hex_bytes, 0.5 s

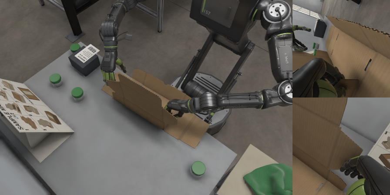R -144 890 661, 31 94 -16, -40 -2 -92, 79, tips 15 -1 125, 21 94 126, 4 93 126, -13 95 122, -27 93 108. L 88 975 492, -37 87 -33, 69 2 -73, 0, tips 17 -47 120, 22 -58 125, 3 -56 124, -12 -53 121, -27 -55 109. Base. Camera 1801, -2 85 53, 100 2 0

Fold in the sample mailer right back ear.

4C56CD9328F08BB69F2B98008008008008008008008008008008008008008008008027FA7FA7FF807801FFF800800800800800800800800800800800800800800800800800800
